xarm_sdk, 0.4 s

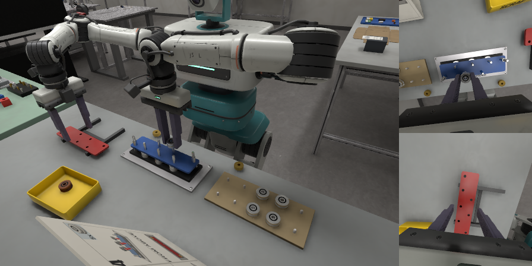R 445 -309 56, 0 0 -100, -100 2 0, 72. L 360 30 84, -1 0 -100, -1 -100 0, 31. Base. Camera 741 391 492, -66 -46 -60, -54 84 -5
right.set_servo_cartesian([445.4, -308.5, 56.3, -180.0, -0.3, -90.9])
right.set_gripper_position(476)
left.set_servo_cartesian([360.1, 29.7, 84.3, 179.9, 0.6, -0.8])
left.set_gripper_position(206)
base.move(0.0, 0.0, 0.0)

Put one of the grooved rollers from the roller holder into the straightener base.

right.set_servo_cartesian([445.5, -308.3, 56.6, -180.0, -0.3, -90.9])
left.set_servo_cartesian([360.0, 29.7, 60.5, 179.9, 0.7, -0.8])
left.set_gripper_position(0)
base.move(-0.2, 0.0, 0.0)
